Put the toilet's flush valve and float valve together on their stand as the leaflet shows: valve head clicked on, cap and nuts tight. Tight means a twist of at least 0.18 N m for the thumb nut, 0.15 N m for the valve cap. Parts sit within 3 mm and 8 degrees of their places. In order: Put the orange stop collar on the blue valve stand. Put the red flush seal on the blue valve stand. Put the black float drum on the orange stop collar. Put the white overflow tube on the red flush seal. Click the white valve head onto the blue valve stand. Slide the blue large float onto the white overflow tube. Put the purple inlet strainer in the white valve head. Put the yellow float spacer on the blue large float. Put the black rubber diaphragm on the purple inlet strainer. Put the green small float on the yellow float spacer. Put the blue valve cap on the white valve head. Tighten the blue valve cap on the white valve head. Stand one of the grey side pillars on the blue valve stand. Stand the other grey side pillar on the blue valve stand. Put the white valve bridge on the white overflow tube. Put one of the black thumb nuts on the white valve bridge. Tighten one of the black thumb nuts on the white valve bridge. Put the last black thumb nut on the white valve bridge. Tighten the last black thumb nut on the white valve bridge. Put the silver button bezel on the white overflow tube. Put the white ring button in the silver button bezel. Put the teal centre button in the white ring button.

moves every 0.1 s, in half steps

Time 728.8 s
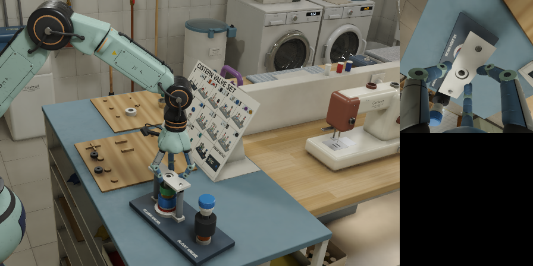C527 R491682537497600498576504564046t500461647i523517644m478517644e417578532

R498508500
R498506500
R500506500
R500506500
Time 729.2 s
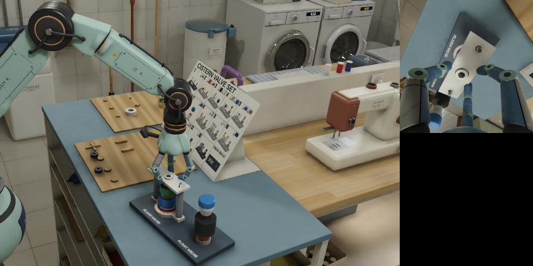C527 R491684537497600498576504564046t500461647i523517644m478517644e417578532

R500506498
hold
R500502500
R498504500
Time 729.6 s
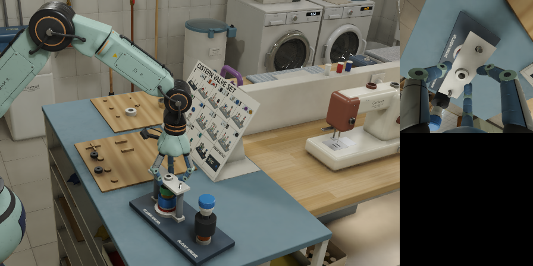C527 R491685537497600498576504564046t500461647i523517644m478517644e418578532

R498504500
R500504500
hold
Ri495491497m505489496
R500502500
hold
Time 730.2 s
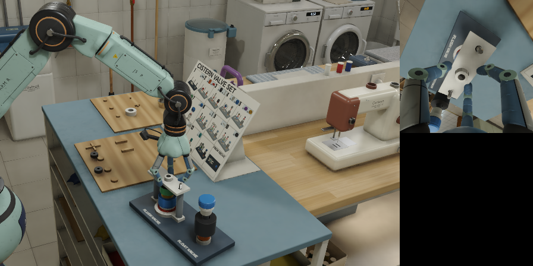C527 R491685537497600498576504564048t500461647i523517644m478517644e418579532

hold
Rt500511497i496494498m505494498
Rt500504499i499498499m501497499
Rt500499500i501500500m499500500
Rt500497500i503501500m497501500
Rt500495500i504502500m496502500
Rt500486500i519508502m480508502
Rt500490500i523509502m476509502
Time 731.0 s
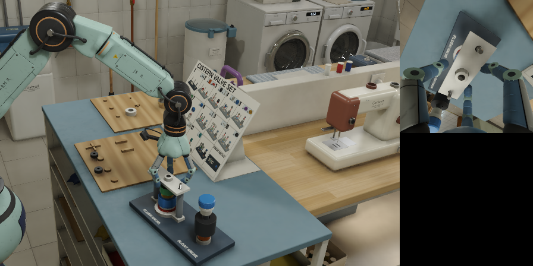C527 R491685537497600498576504564070t500451647i534522646m467522646e418579532

Rt500496500i517506501m481506501
Ri505502500m494502500
Ri499499500m500499500
hold
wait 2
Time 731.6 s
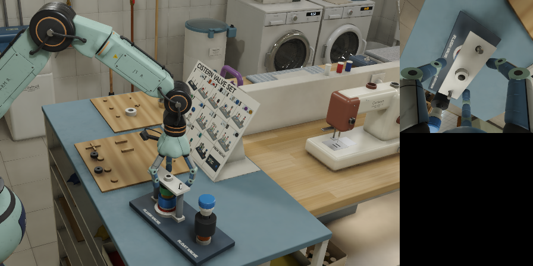C527 R491685537497600498576504564085t500450647i543525646m456525646e418579532

R500492500502500498500
R500482500503500496500i499499500m501500500
R500470500501500496500t500504500i494497500m506497500
R500456502501500496500t500503500i498499500m503499500
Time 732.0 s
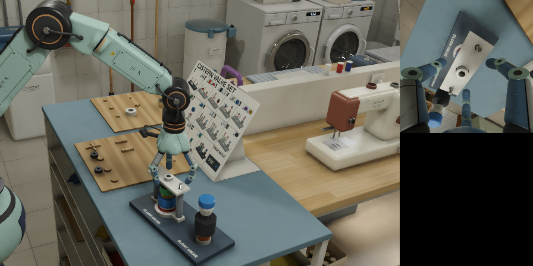C527 R491682537499600499576501564082t500450647i542524646m457525646e416577532

R497442505t500505500i494497500m506497500
R490436510i498499500m502499500
R462460525500504500500t500504500i495497500m505497500
R436488542500506500500t500504500i498498500m503498500
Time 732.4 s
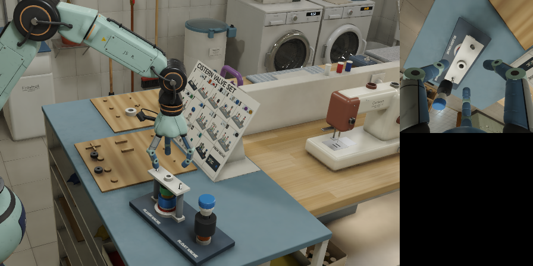C527 R487670540500600500577500564072t500455647i537522647m462522646e408572532

R426506553500508500500t500504499i495497499m505497499
R430514555500508500500t500505500i497498500m503498500
R432514556502508502500t500503500i496498500m503498500
R427514559502508502500t500507499i491495499m508495499
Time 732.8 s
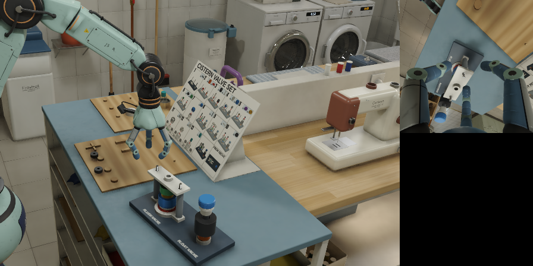C527 R473672550501600499580500559062t500460646i534519646m466520646e398566535

R427514557500508500500t500501500i499500500m500500501
R427516557500508500500t500505499i495497499m505497499
R431516558502506502500t500503501i499499501m502499501
R436518556502506502500t500502500i497498500m504498500
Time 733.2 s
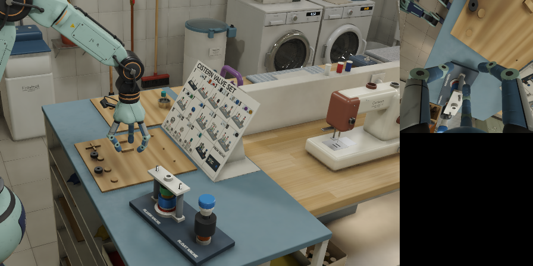C527 R456676565501600499584500554051t500466646i528516646m471517646e390564538

R435526552502508502500t500506499i492495498m508495498
R432530546502508500500t500501500i499500500m501500500
R430538545502508500500t500504499i496498499m504498499
R430546545502508500500t500503501i501500502m500500502
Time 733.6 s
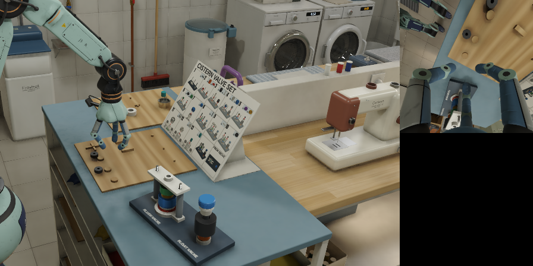C527 R441683576501600499587500549043t500469646i524514645m475515646e387563540

R438548536500508502500t500502500i497498500m503498500
R452546527500506502500t500501501i501500501m500500501
R468546518502504500500
R482548511
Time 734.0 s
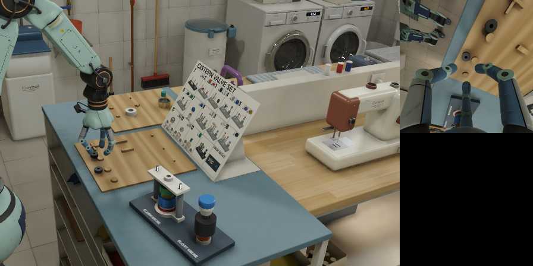C527 R430693583500600499590500545039t500471647i524513646m476514646e388564546

R491542506
R496532501
R498518500
R500510500
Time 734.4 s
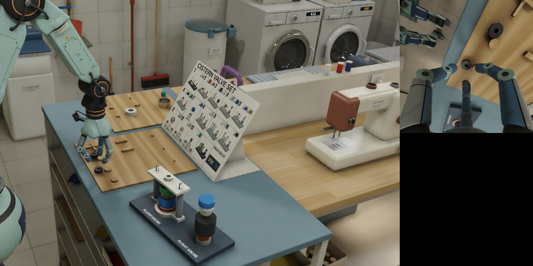C527 R429700584500600499590500545040t500472647i524514647m476514647e392567549

hold
hold
hold
R500504500
R500506500
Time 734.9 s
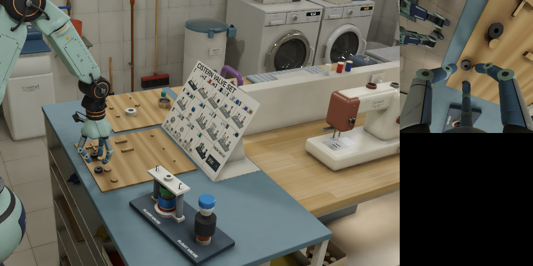C527 R429701584500600500590500545040t500472647i524514647m476514647e393567550

R500512498
R499516496t500501500i499500500m501499500
R498520498m500499500
R500522500m501499500
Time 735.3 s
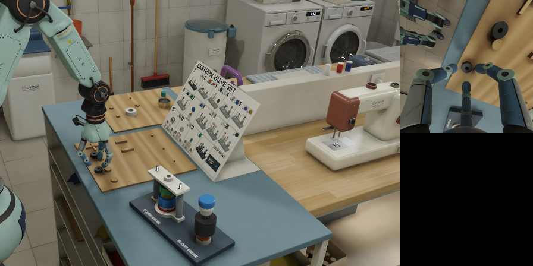C527 R429705583500600500590500544039t500472647i524514646m476513647e395569551

R502524500t500501500
R502524500
R500518500t500504498i495497498m505497498
R498514500t500501500i499499500m501500500
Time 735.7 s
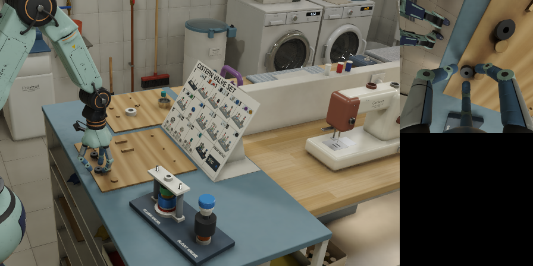C527 R429710583500600500590500544036t500474646i523513646m478512646e398571554

R500510500m499501500
R502508498
hold
R500500500
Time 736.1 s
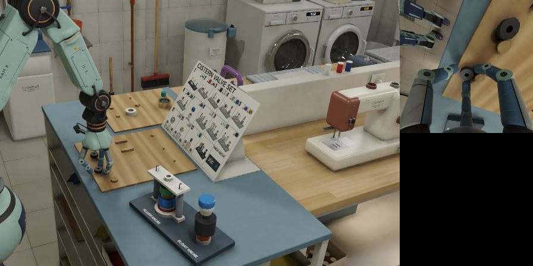C527 R429711583500600500590500545036t500474647i522513646m477513646e399572555

Rt500505500i496498500m504498500
hold
Rt500505500i496498500
Rt500505500i496498500m504498500
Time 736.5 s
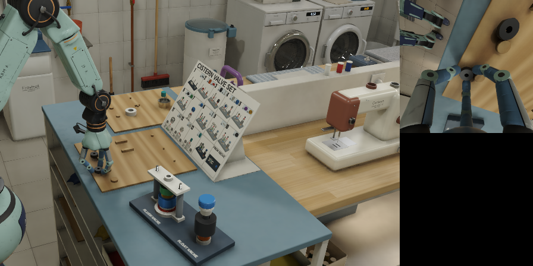C527 R429711583500600500590500545027t500479647i518511646m481511646e399572555

Rt500505500i496498500m504498500
Rt500505500i496498500m504498500
Rt500503499i497498499m503498499
Rt500506497i492495496m508495496
Rt500510494i487492492m513492492
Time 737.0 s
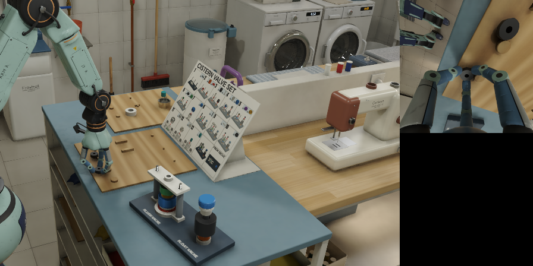C527 R429711583500600500590500545022t500482647i517509647m483510647e399572555

Rt500511494i486492492
Rt500510495i487493493
hold
hold
R498496500
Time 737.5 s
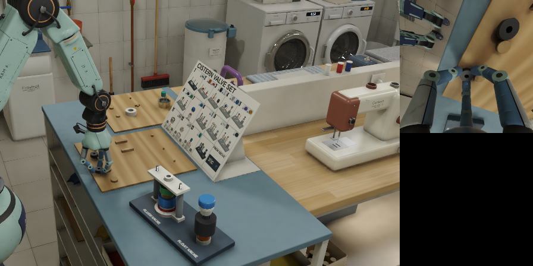C527 R429711583500600500590500545021t500483646i516509646m483510646e399572555

R498490500
R500482500
R500476500
R500466500
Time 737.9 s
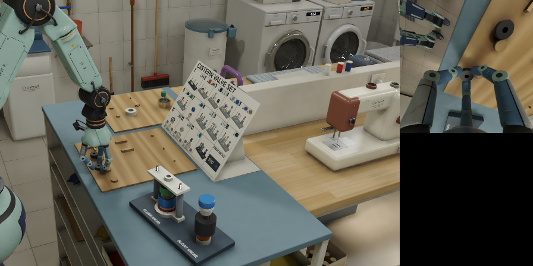C527 R429708583500600500590500545021t500483646i516509646m483510646e397570553

R502458500500498500500
R509452496500492500500
R516454489500486502500
R522462482500480502500
